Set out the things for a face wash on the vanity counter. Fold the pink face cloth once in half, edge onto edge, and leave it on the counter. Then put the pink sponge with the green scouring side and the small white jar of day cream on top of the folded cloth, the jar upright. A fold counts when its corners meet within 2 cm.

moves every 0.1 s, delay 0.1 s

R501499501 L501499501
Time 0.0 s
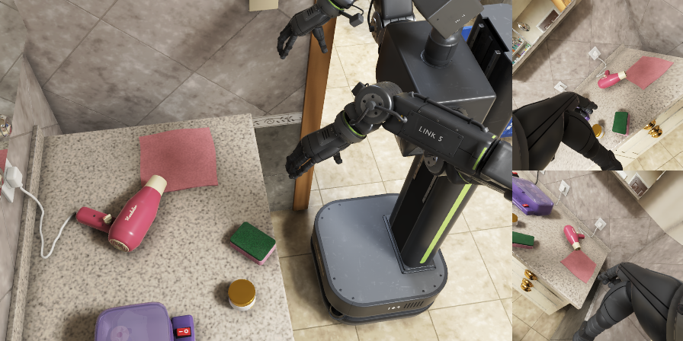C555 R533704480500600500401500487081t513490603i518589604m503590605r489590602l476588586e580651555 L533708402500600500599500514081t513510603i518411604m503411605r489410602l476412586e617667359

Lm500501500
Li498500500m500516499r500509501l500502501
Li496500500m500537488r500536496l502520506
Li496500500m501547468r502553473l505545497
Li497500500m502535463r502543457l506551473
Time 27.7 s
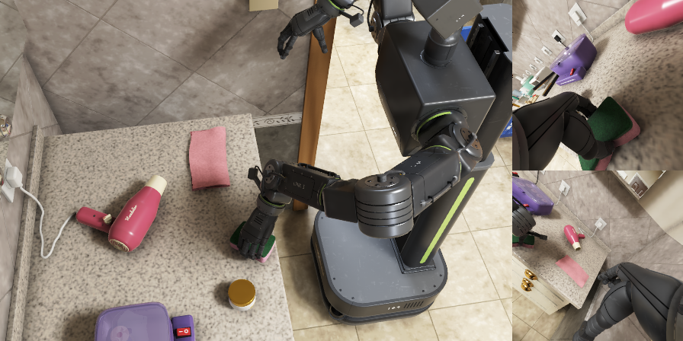C555 R533704480500600500401500487081t513490603i518589604m503590605r489590602l476588586e580651555 L502774392500600500560500580042t514488604i518433605m504434605r489436602l476437591e559688365

Lt499496500i500501500m500501500
L501495501t499496500
L501486501e505491501
L500477502t499495500i500501500e507487501
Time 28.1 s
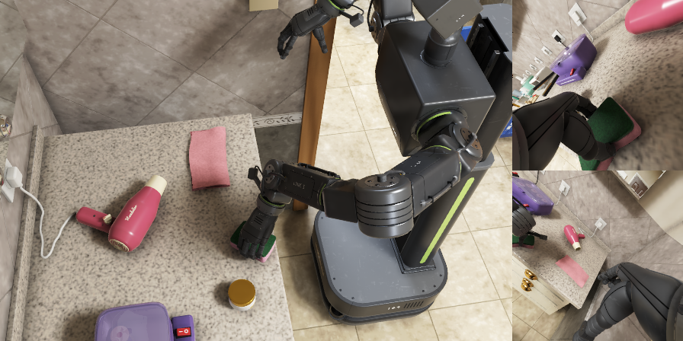C555 R533704480500600500401500487081t513490603i518589604m503590605r489590602l476588586e580651555 L502773393500600500560500580046t514492605i518433605m504434605r489437603l476437591e560687365

L499472505e507485503
L498473508e504487504
L497477510t499495500e501489506
L497484509
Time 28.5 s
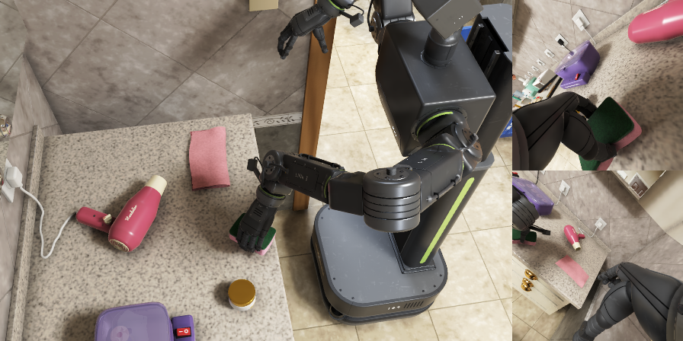C555 R533704480500600500401500487081t513490603i518589604m503590605r489590602l476588586e580651555 L501764394500600500560500580047t514493605i517432606m504434605r489437603l476437591e562682366

hold
hold
hold
hold
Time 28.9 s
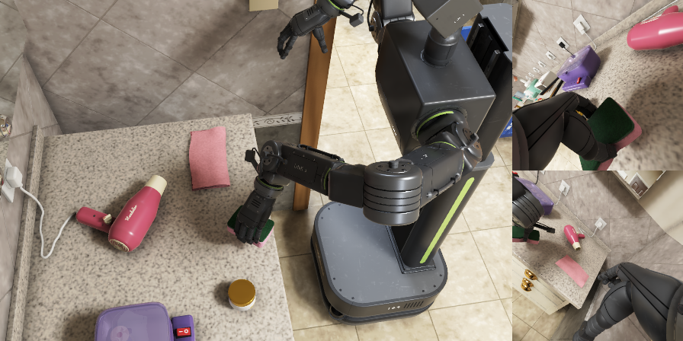C555 R533704480500600500401500487081t513490603i518589604m503590605r489590602l476588586e580651555 L500762396500600500560500580048t514493605i517432606m504434605r489437603l476437591e562681367

L496496512
L490494526
L483492542
L480493550500502500500e472493543
L480494550500507501500e477493541
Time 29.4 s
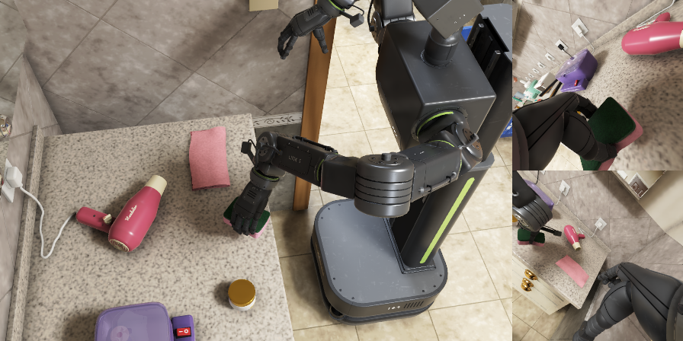C555 R533704480500600500401500487081t513490603i518589604m503590605r489590602l476588586e580651555 L496760405501600500560500580048t514493605i517432606m504434605r489437603l476437591e554680376

L482497547500514501500e482496533
L482499546500519501500e484502527
L481501549501522500500e483506526
L479501553501523500500e483508528
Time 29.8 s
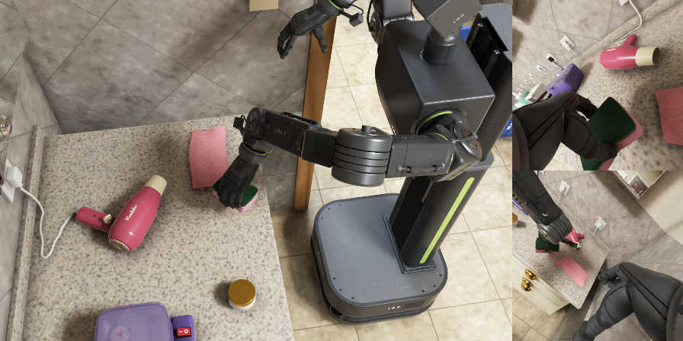C555 R533704480500600500401500487081t513490603i518589604m503590605r489590602l476588586e581651555 L489759422500600499572500569048t514493605i517432606m504434605r489437603l476437591e548680388

L478502555501523501500e482512527
L478501555500523501500e481518524
L478502555501523501500e480526520
L478502554501523501500e481528521
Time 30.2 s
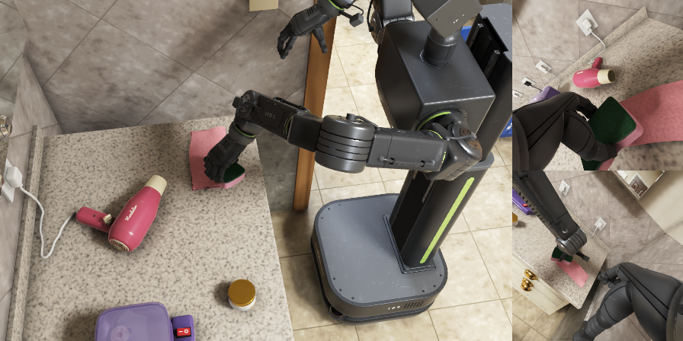C555 R533704480500600500401500487081t513490603i518589604m503590605r489590602l476588586e581651555 L483760439501600499587500550048t514493605i517432606m504434605r489437603l476437591e544683395

L478502552501522501500e484523525
L481502546501522501500
L485503539501520501500
L489505529501516501500
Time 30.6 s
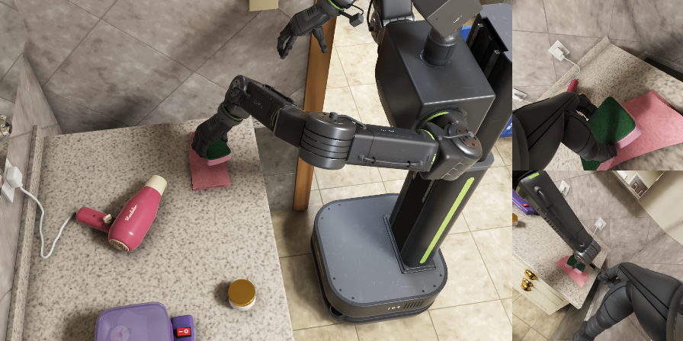C555 R533704480500600500401500487081t513490603i518589604m503590605r489590602l476588586e581651555 L475761457501600500597499526048t514493605i517432606m504434605r489437603l476437591e538691404

L492508521500511501500
L493512515
L495518511
L497521507
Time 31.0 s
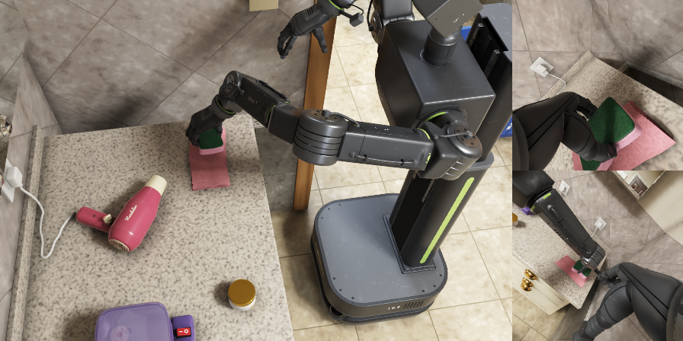C555 R533704480500600500401500487081t513490603i518589604m503590605r489590602l476588586e581651555 L471764467501600499599499510048t514493605i517432606m504434605r489437603l476437591e535697410

L499521504e495521502
L500514501e496518499
Le498511498
hold
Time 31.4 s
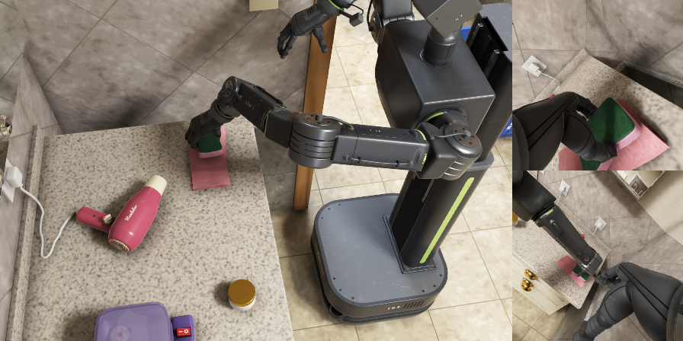C555 R533704480500600500401500487081t513490603i518589604m503590605r489590602l476588586e581651555 L470771469500600499599500510048t514493605i517432606m504434605r489437603l476437591e534702411

hold
hold
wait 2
L501499498
hold
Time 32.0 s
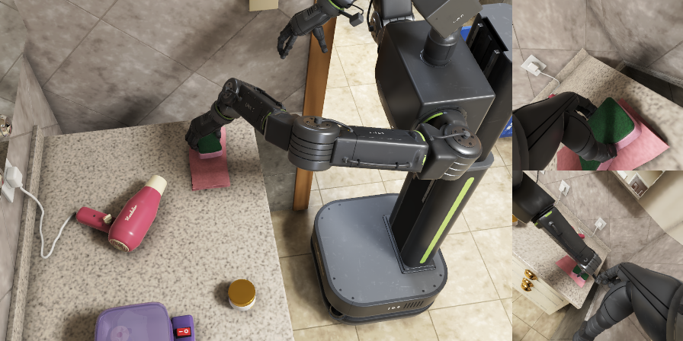C555 R533704480500600500401500487081t513490603i518589604m503590605r489590602l476588586e581651555 L470771468500600500599500510048t514493605i517432606m504434605r489437603l476437591e534702411

hold
hold
Li500501500m500501500
Lt499500501i500496501m500495501r501496501l500494500
Lt499510500i500486501m500484501r501486501l500483498
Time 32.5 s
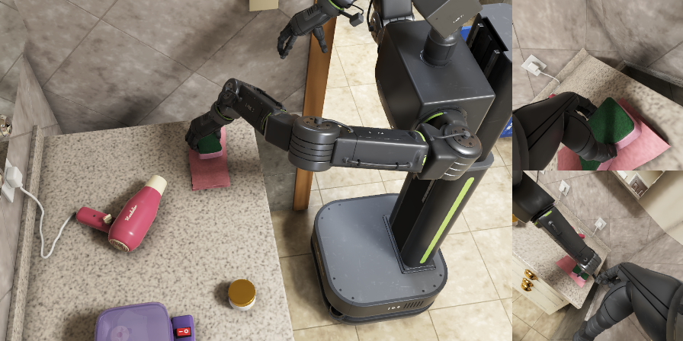C555 R533704480500600500401500487081t513490603i518589604m503590605r489590602l476588586e581651555 L470771468500600500599500510048t514493605i517432606m504434605r489437603l476437591e534702410

Lt499515498i500484499m500480500r501476500l499477495
Lt499514498i500486498m500483499r500480499l500483494
Li500493498r500487498
Lt500504499l501497498
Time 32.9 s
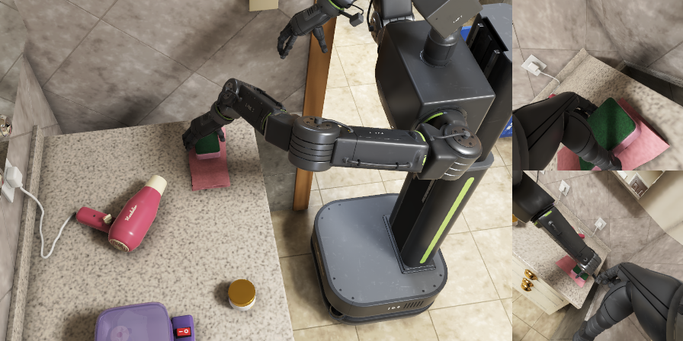C555 R533704480500600500401500487081t513490603i518589604m503590605r489590602l476588586e581651555 L470771468500600500599500510081t513510603i517414605m503412606r489411603l476415587e534702410

Lt500501500r500499499
hold
hold
hold
hold
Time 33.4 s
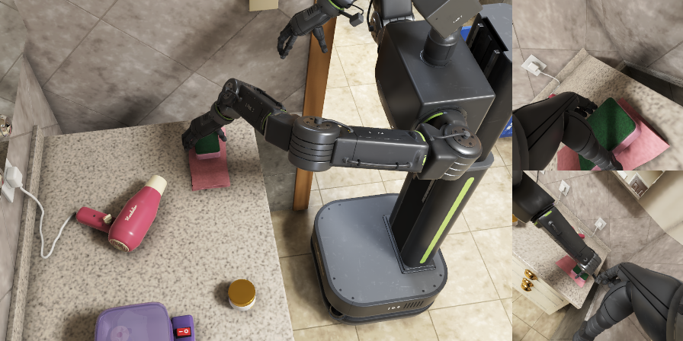C555 R533704480500600500401500487081t513490603i518589604m503590605r489590602l476588586e581651555 L470771468500600500599500510081t513511603i518411604m503411605r490410602l477413586e534702410

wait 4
L501497500
L501487500
L501474499
L503465493
L505464485
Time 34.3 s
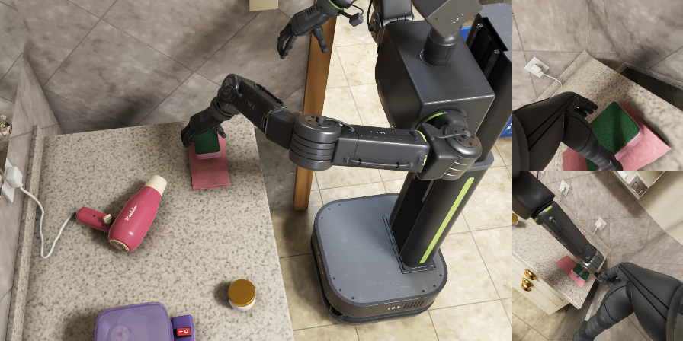C555 R533704480500600500401500487081t513490603i518589604m503590605r489590602l476588586e581651555 L470764468500600500599500510081t513511603i518411604m503411605r490410602l477413586e535699409

L509473469e510481470
L512484453e514484457
L515494440500499500500e518488448
L516498435e521492445
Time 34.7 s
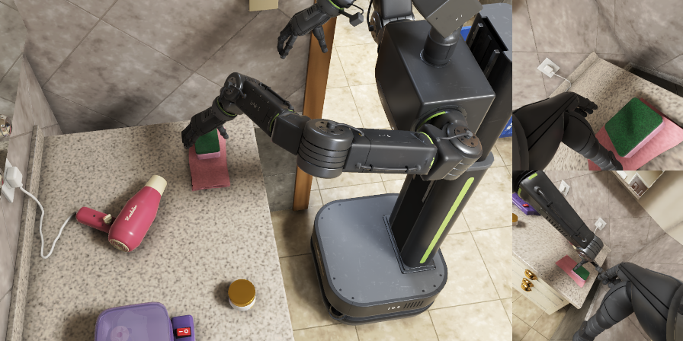C555 R533704481500600500401500487081t513490603i518589604m503590605r489590602l476588586e581651555 L473757457500600500599500510081t513511603i518411604m503411605r490410602l477413586e537694401

L517499433e525495444
L518500433500499499500e528498446
L518500433e531501448
L517500433500499499500e533504451
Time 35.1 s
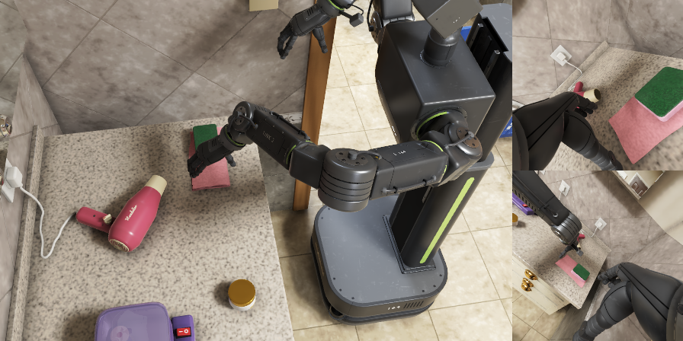C555 R533704480500600500401500487081t513490603i518589604m503590605r489590602l476588586e581651555 L479757431499600500599501511081t513511603i518411604m503411605r490410602l477413586e548692376

L517499433e536505453
L517500433500499499500e538507456
L517500434e540508460
L517500434e541510464
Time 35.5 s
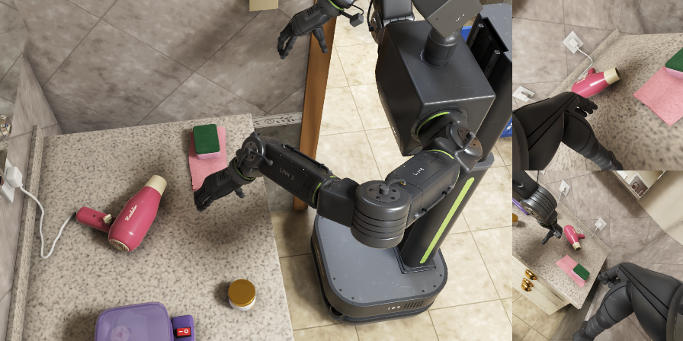C555 R533704480500600500401500487081t513490603i518589604m503590605r489590602l476588586e580651555 L484757411500600500599500512081t513511603i518411604m503411605r490410602l477413586e558693364

L517500435499499500500e542514466
L517501435e543522467
L517503435
L516504435
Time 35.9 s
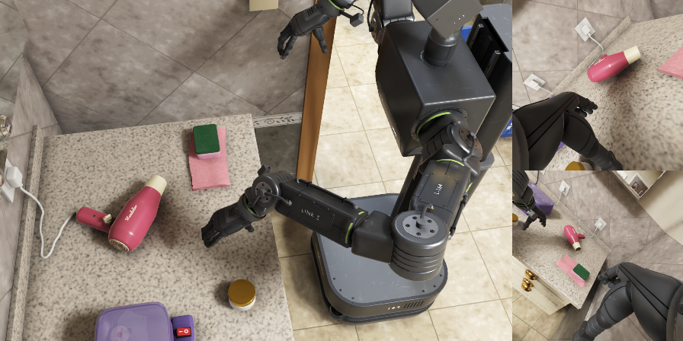C555 R533704480500600500401500487081t513490603i518589604m503590605r489590602l476588586e580651555 L490758385500600500599500513081t513511603i518411604m503411605r490410602l477413586e577700348

L516505438
L515505443
L512504454
L509503466500499500500
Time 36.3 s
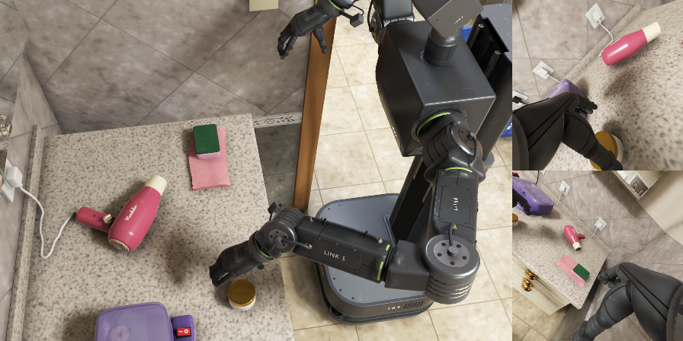C555 R533704480500600500401500487081t513490603i518589604m503590605r489590602l476588586e580651555 L494759364500600500599500513081t513511603i518411604m503411605r490410602l477413586e588707342

L505501481
L503500492
hold
hold
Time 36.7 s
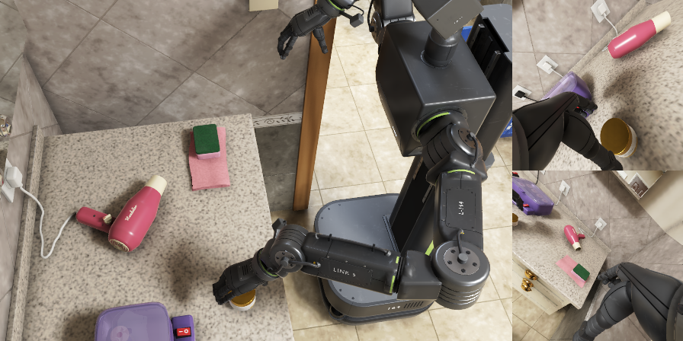C555 R533704480500600500401500487081t513490603i518589604m503590605r489590602l476588586e580651555 L495760359500600500599500514081t513511603i518411604m503411605r490410602l477413586e591708342

hold
hold
hold
L500499503
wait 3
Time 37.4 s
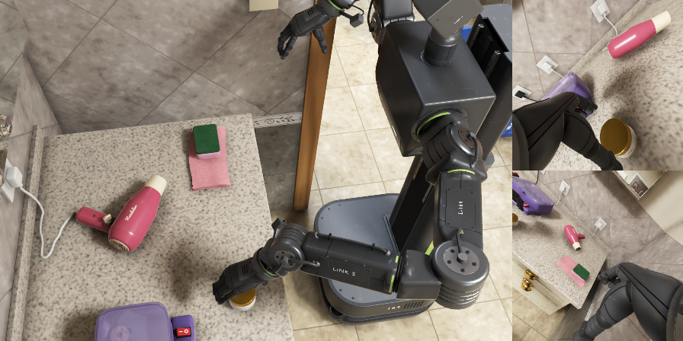C555 R533704480500600500401500487081t513490603i518589604m503590605r489590602l476588586e580651555 L495760360500600500599500514081t513511603i518411604m503411605r490410602l477413586e591708342

hold
L501507501t500499500i500502501m500501500r500504500l500502501
L501516501t500494502i500503501
L501524501t500498501i500502501m500502500
L500527501t500494502i500502501m500501500
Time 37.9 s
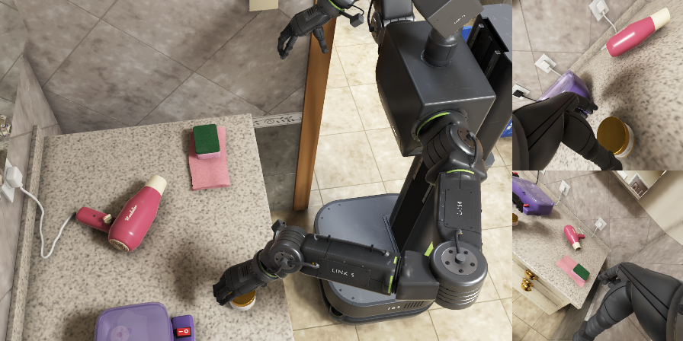C555 R533704480500600500401500487081t513490603i518589604m503590605r489590602l476588586e580651555 L495763360500600500599500514081t513508604i518413605m503411605r490414602l477417588e590708342

L500525501t500489502i500504501m500502500l499498499
L501521501t500499500i500499500m500500499
L501513501t500495501i500502500m500503500
Lt500505499i500499500m500502500
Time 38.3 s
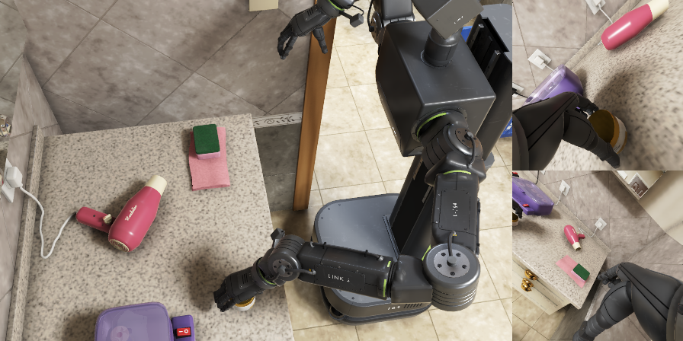C555 R533704480500600500401500487081t513490603i518589604m503590605r489590602l476588586e580651555 L495772360500600500599500514077t513503605i518415606m503413605r490414602l477417588e589711342

Lt500504499
hold
hold
Lt500498500m500503500r500504500l500503501
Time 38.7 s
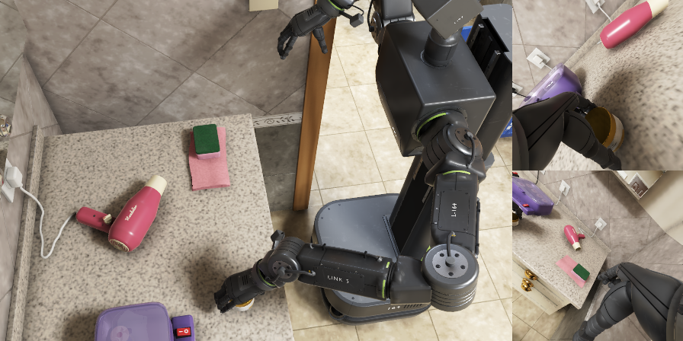C555 R533704480500600500401500487081t513490603i518589604m503590605r489590602l476588586e580651555 L495773360500600500599500514080t513507604i518415606m504415605r490414602l477416588e589711342

Lt500491500i500506500m500509500r500509500l500508503
Lt500487500i500509500m500512500r500513500l500512503
Lt500489500i500509499m500512500r500512500l500505501
Lt500495500i500509499m500505500r500506500l500502500
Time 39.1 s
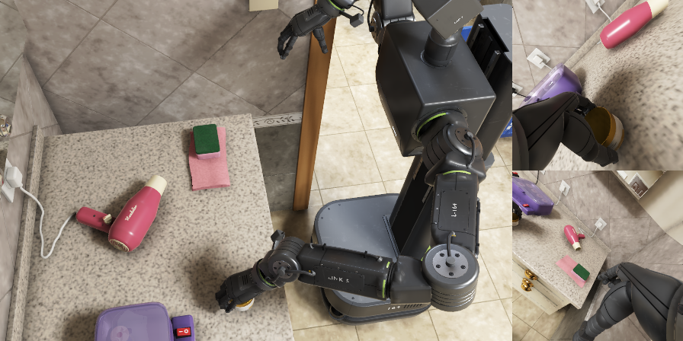C555 R533704480500600500401500487081t513490603i518589604m503590605r489590602l476588586e580651555 L495773360500600500599500514057t513495605i517424606m504426605r490427602l478430593e589711342

Li500503500m500499500r500504500l499499499
Li501500500m500501500r500503500l499500499
Lt500490500i500503500m500502500l499499498
Lt500483499i500507500m500505500
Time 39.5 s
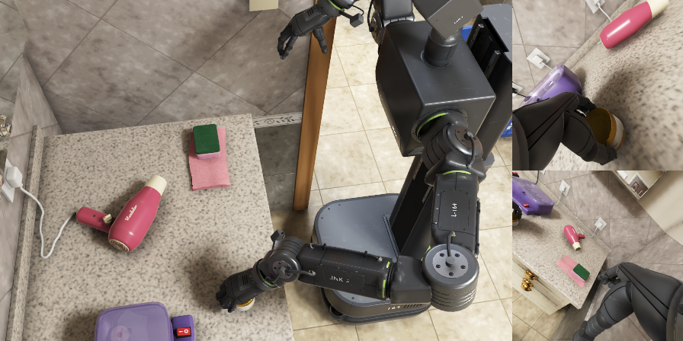C555 R533704480500600500401500487081t513490603i518589604m503590605r489590602l476588586e580651555 L495773360500600500599500514055t513494605i518427605m504427605r490431602l477432593e589711342

Lt501480498i499510500m500506499
hold
Li499511500m500508499r500501500l500501500
Ll500501500
hold
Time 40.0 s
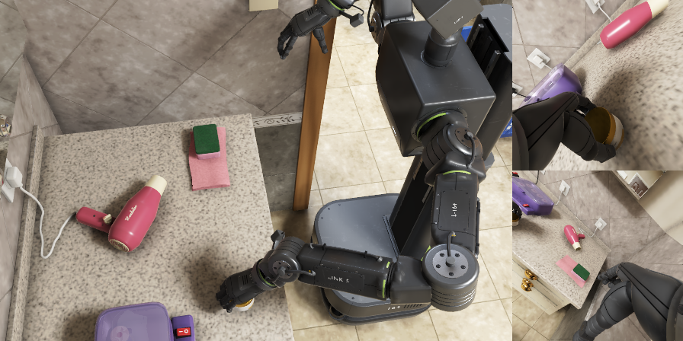C555 R533704480500600500401500487081t513490603i518589604m503590605r489590602l476588586e580651555 L495773360500600500599500514053t513492605i517427606m503427605r490433602l477432591e589711342

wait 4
L501497500
L501490500
L501481501
L500473505
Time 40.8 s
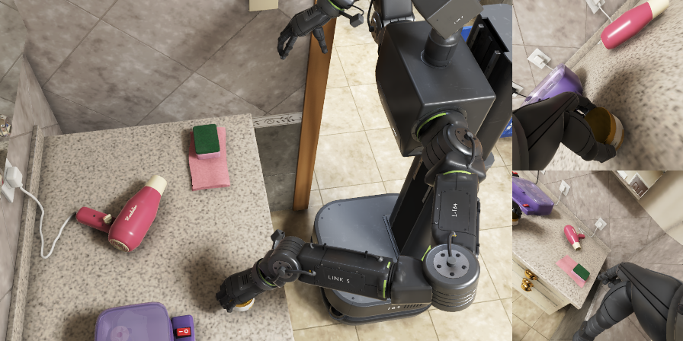C555 R533704480500600500401500487081t513490603i518589604m503590605r489590602l476588586e580651555 L495771359500600500599500514053t513492605i517427606m503427605r490433602l477432591e589711342

L499470508
L498473511
L498479511
L499487508
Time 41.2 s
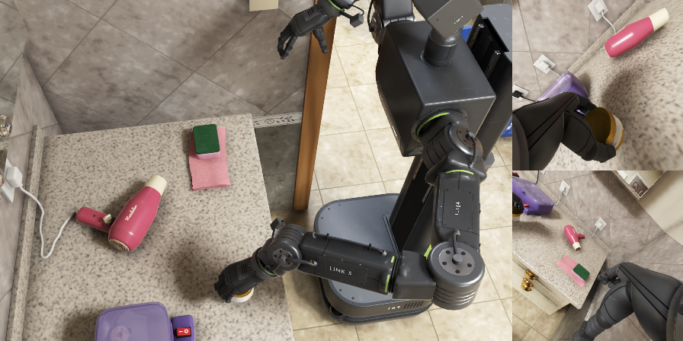C555 R533704480500600500401500487081t513490603i518589604m503590605r489590602l476588586e580651555 L494762362500600500599500514053t513492605i517427606m503427605r490433602l477432591e589709342

L500494505
hold
hold
hold
L497496515
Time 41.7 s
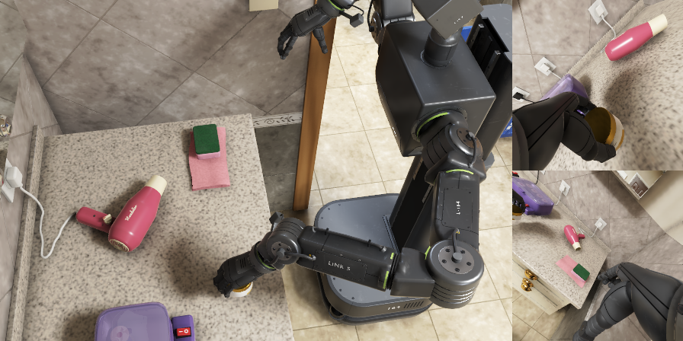C555 R533704480500600500401500487081t513490603i518589604m503590605r489590602l476588586e580651555 L494760363500600500599500514053t513492605i517427606m503427605r490433602l477432591e589708342

L493494530
L488492548
L485492558e464485516
L484494564e459483521
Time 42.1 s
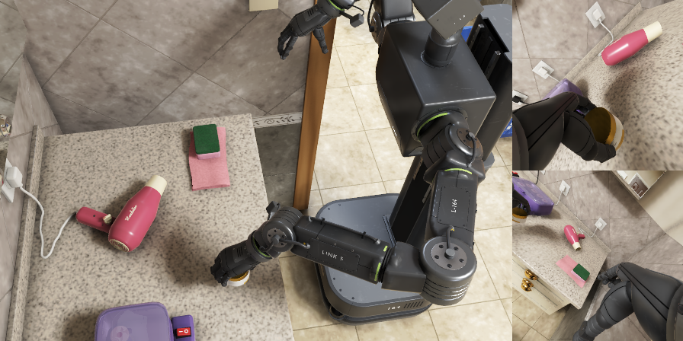C555 R533704480500600500401500487081t513490603i518589604m503590605r489590602l476588586e580651555 L491759374500600500599500514053t513492605i517427606m503427605r490433602l477432591e581705345

L483497566e456484525
L484500567e455486529
L483501567
L484502567
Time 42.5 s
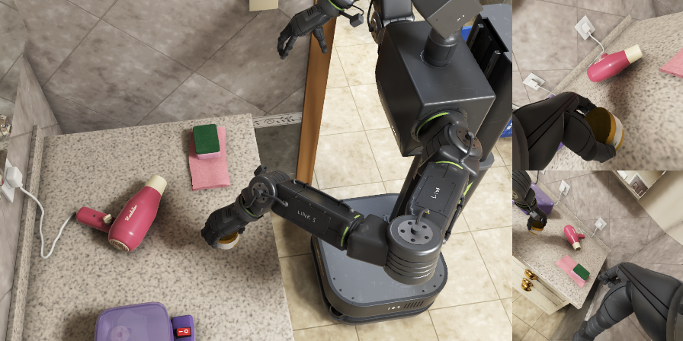C555 R533704480500600500401500487081t513490603i518589604m503590605r489590602l476588586e581651555 L485758396500600500599500514053t513492605i517427606m503427605r490433602l477432591e565700355

L483501567
L484501567e458496543
L484501566e460496547
L484502564e464498548
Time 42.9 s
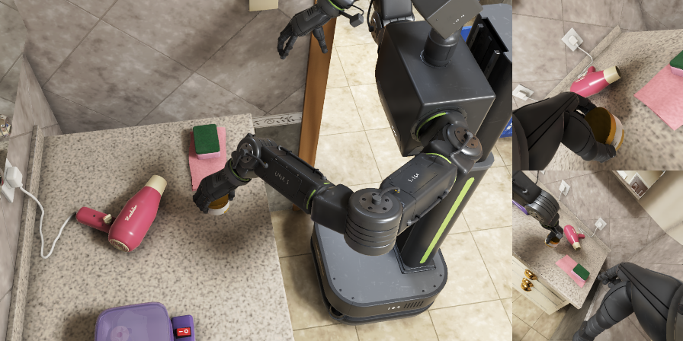C555 R533704480500600500401500487081t513490603i518589604m503590605r489590602l476588586e581651555 L480759417500600500599500514053t513492605i517427606m503427605r490433602l477432591e554699365

L485502560e468501548
L488504550
L491507540
L494513527
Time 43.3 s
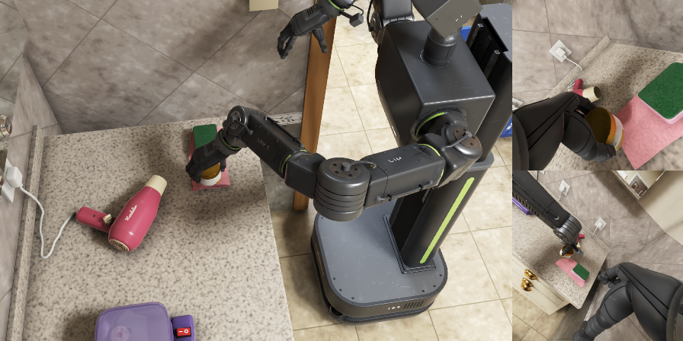C555 R533704480500600500401500487081t513490603i518589604m503590605r489590602l476588586e581651555 L475760438501600500599500514053t513492605i517427606m503427605r490433602l477432591e543698382

L496518518
L498522511
L499522505
L500516502
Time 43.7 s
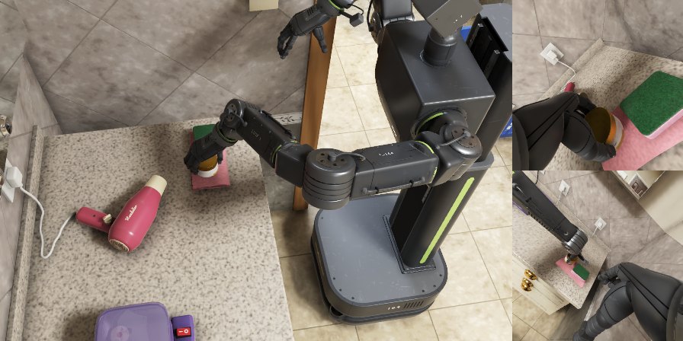C555 R533704480500600500401500487081t513490603i518589604m503590605r489590602l476588586e581651555 L472766446500600500599500514053t513492605i517427606m503427605r490433602l477432591e539702389

L501508500
Lt500482498m501507499
hold
hold
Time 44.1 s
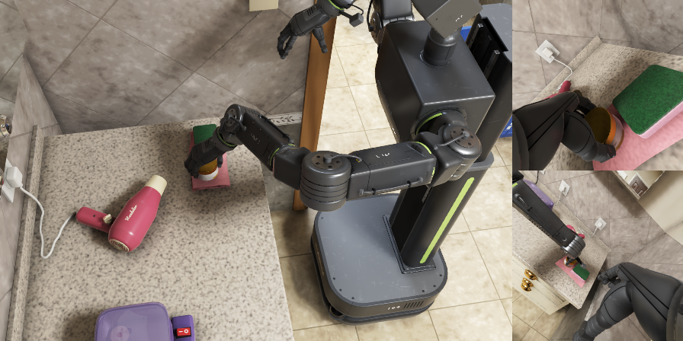C555 R533704480500600500401500487081t513490603i518589604m503590605r489590602l476588586e581651555 L472770446500600500599500514053t513492605i517427606m503427605r490433602l477432591e538705389

hold
hold
L501499499
L501499498
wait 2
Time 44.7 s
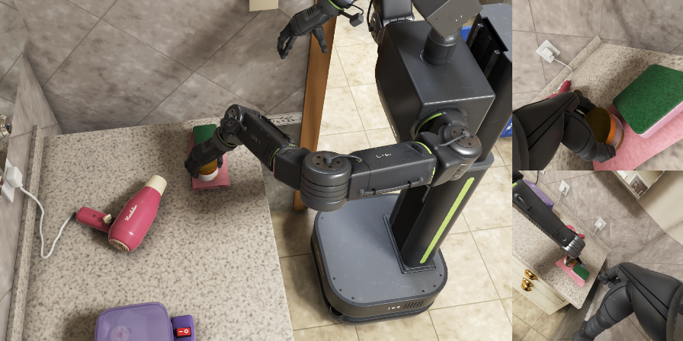C555 R533704480500600500401500487081t513490603i518589604m503590605r489590602l476588586e581651555 L472770446500600500599500514053t513492605i517427606m504427605r490433602l477432591e538705389

hold
Lt500486499i500508500m500506500
Lt500495500i500503500m500502500
Lt500501500i500499500m500499500r500499500
Lt500501500i500499500m500499500r500498500l500498500
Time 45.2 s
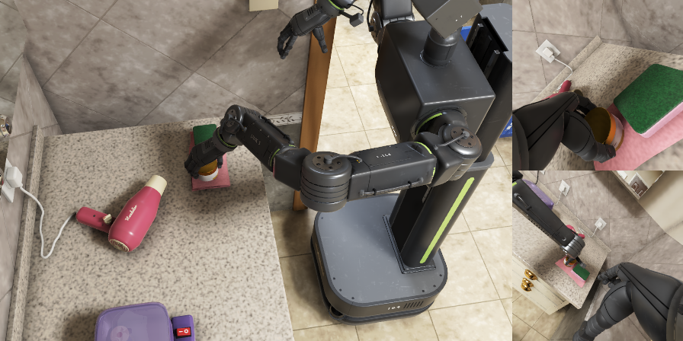C555 R533704480500600500401500487081t513490603i518589604m503590605r489590602l476588586e581651555 L472770446500600500599500514055t513493605i518426606m503426606r490432602l477432591e538705389

Lt500502500i500498500m500498500r500497500l500497500
Lt500502500i500498500m500498500r500497500l500497500
L501500500t500507500i500494500m500495500r500493500l500494500
Lt500511500i500490500m500490500r500486500l500489497
Lt500514499i500491500m500487500r500485500l500487495
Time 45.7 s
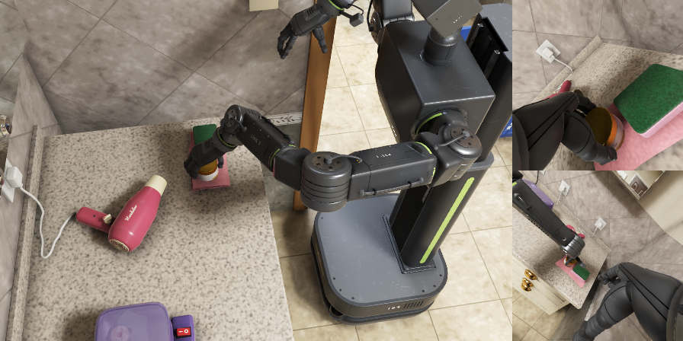C555 R533704480500600500401500487081t513490603i518589604m503590605r489590602l476588586e581651555 L472770446500600500599500514062t513497605i518422606m503423606r490428602l477427592e538705389

Li500493498l500489495
Lr500494500
Lr500496500
hold
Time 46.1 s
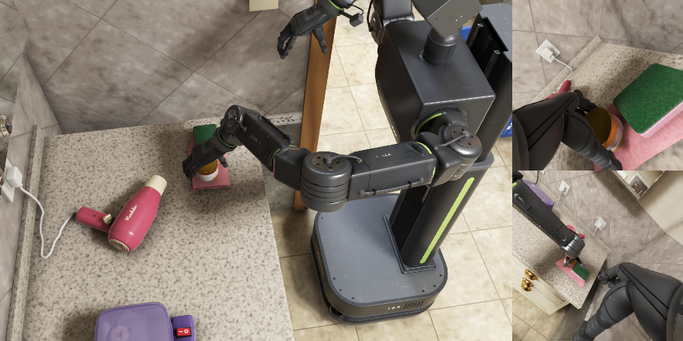C555 R533704480500600500401500487081t513490603i518589604m503590605r489590602l476588586e581651555 L472770446500600500599500514081t513510603i518414605m503411606r490412602l477412586e538705389

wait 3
L502497500
L502488500e502491500
L502476500e503485500
L502466499e505481499
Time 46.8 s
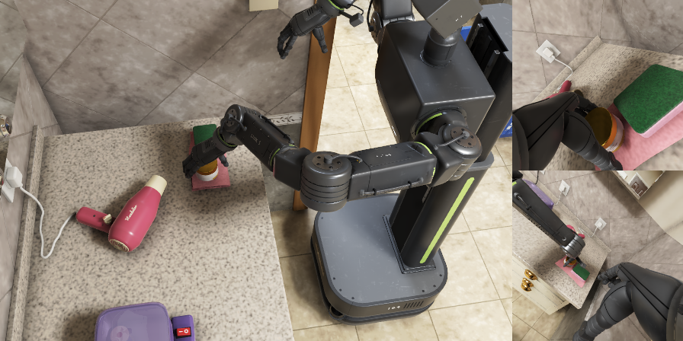C555 R533704480500600500401500487081t513490603i518589604m503590605r489590602l476588586e581651555 L472768446500600500599500514081t513511603i518414605m503410606r490410602l476412585e538703389

L504461498
L512462495
L521465491
L535470486
